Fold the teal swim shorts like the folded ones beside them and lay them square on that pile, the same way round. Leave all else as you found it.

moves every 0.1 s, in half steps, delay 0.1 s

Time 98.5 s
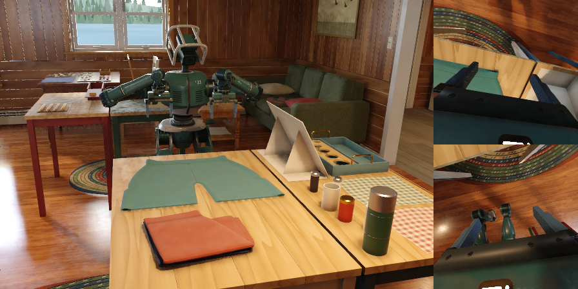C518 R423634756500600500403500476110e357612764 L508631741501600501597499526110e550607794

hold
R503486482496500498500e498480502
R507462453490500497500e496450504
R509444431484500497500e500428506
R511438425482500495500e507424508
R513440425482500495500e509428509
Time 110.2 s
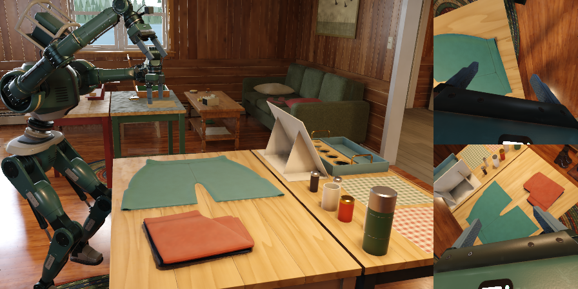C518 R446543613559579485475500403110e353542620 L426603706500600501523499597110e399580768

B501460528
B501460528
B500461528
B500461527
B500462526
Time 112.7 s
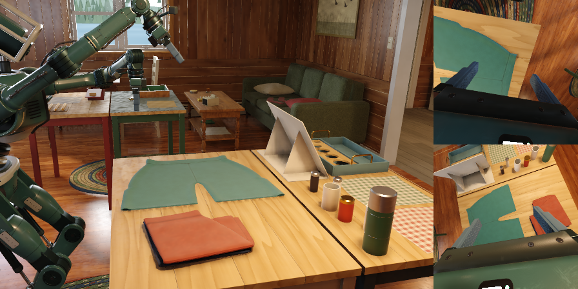C518 R468543597560579510516500401110e379542566 L412603674499600501482499598110e362580720

B500479514
B501481514
B500482513
B500483512
B500483511
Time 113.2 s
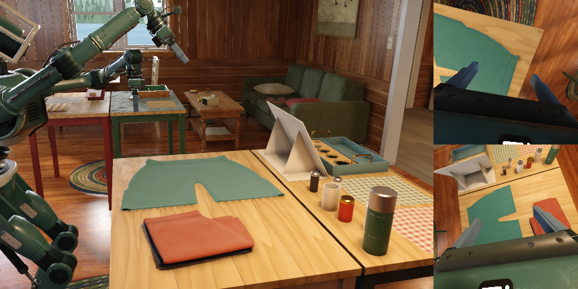C518 R471543595560579513521500402110e384542560 L411603670499600501477499597110e359580713

B500484511
B500486510
B500487509
B500488508
B500489508
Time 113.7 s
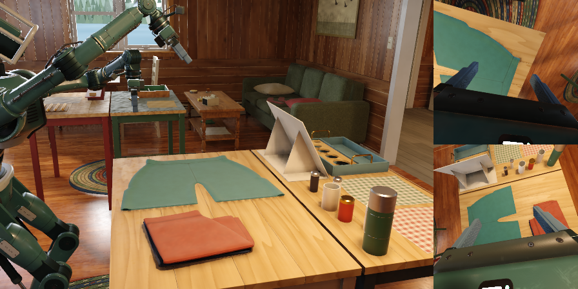C518 R473543594559579515524500403110e387542556 L411603667499600501473499596110e357580709

B500491507
B500492506
B500493505
B500494504
B500495503
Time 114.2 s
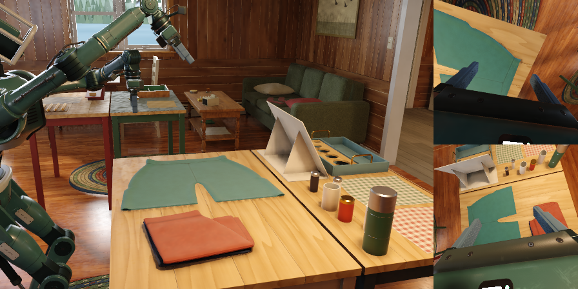C518 R474543594559579516526500404110e389542554 L410603665499600501471499596110e356580706

B500496502
hold
B500499501
hold
hold
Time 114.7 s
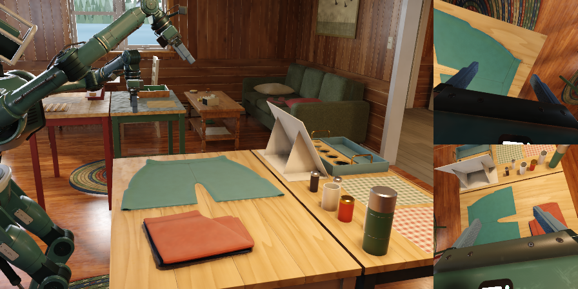C518 R475543594559579516527500404110e390542554 L410603665499600501471499596110e356580705

hold
R485522491500512502496 L504510506500512500496e494494506
R469546484502524506493 L507518512500524500493e489490513
R460560477503530508500 L509522515500530500500e487486515
R458560479502530506496 L509522513500530500496e491486511
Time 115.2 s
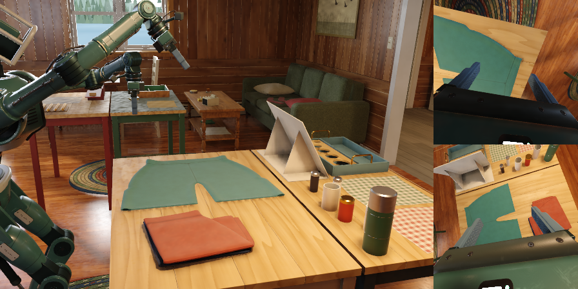C518 R469551591558581509514501401103e392546543 L412606667499600501484499599103e354578707

R457560481502530506500 L507524516500530500500e491488511
R457560481503530508496 L507524514500530500496e489484511
R458556479505530508500 L509522513500530500500e491486509
R458554479503530508497 L509522513500530500497e492490507
R461554481503530508500 L509522513500530500500e496500504
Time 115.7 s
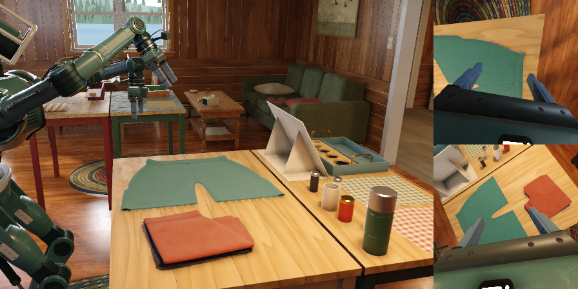C518 R458565586555583496486504401092e392551531 L414612670499600501512499599092e352574709

R461556483503530508496 L509522515500530500496e496504504
R459558483503530508500 L511524515500530500500
R457558481503528508496 L509522515500530500496
R457558481503528508500 L507524516500530500500
R459558481503530508497e492500478 L507524516500530498497
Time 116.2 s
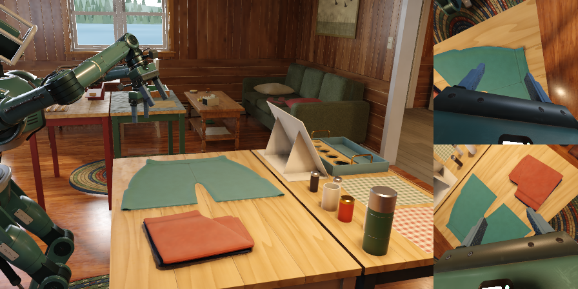C518 R447580581547587484461504408084e393556525 L417618674499600501538500592084e352577710

R459558481503530508500e491492483 L509524515500530500500
R458554479503530508496e489490481 L509522513500530500496
R459556481503530508500e495504484 L509522511500528500500
R459558481504530506496e497510484 L509524513500530500496
R457560483502530506500e497510484 L509524515500530500500
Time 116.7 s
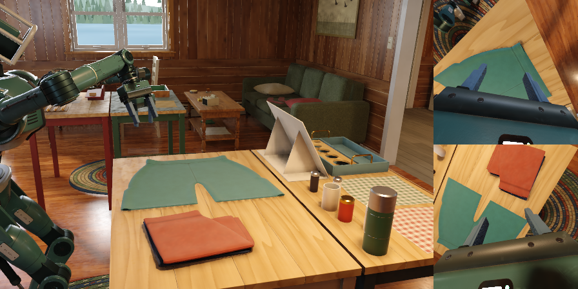C518 R436595576536590475437504422073e391556520 L419625678500600501562500579073e352580710

R455558483503530508497e495500488 L509522513500530500497
R455556481503530508500e495502488 L509520513500530498500
R457556481503530508496 L509522513500530498496
R457556481503530508500 L509522513502530500500
R461552485502528506500 L509522513502528500500
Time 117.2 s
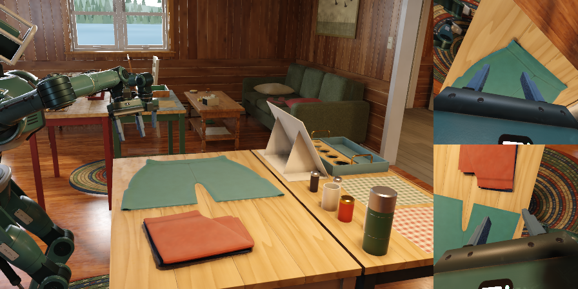C518 R425610572523592469418501442066e390558517 L421630681500600501581499559066e352582710

R473534490502518504500 L505514508500518500500
R490514497
hold
hold
R500528504506504504503 L502518506500504500503
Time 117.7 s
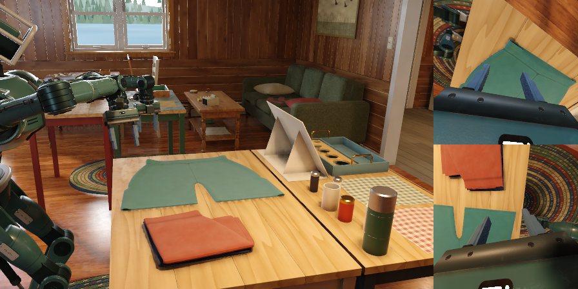C518 R422615570519593468414500449066e390560516 L422632682500600501585499552066e352583710

R497556510510508505495 L503536510500508500495
R499572512514512505500 L505546510500512500500
R499572514514512505493 L505546510500512500494
R499570514514512505500 L505546510500512500500
R499570514514512505500 L505546510500512500500
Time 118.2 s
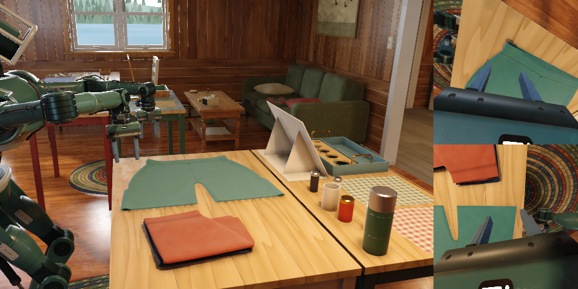C518 R421631574512597477410501457059e392569515 L423643684500600501590500544059e352589710

R497568514514512505500e504526496 L505544510500512500500
R495568512515512507496 L505544512502512500496
R497568512515510507500 L507546512500510500500
R499568512514510505500 L507546508500510500500
R497566512514512505500 L507546510500512498500e502514496
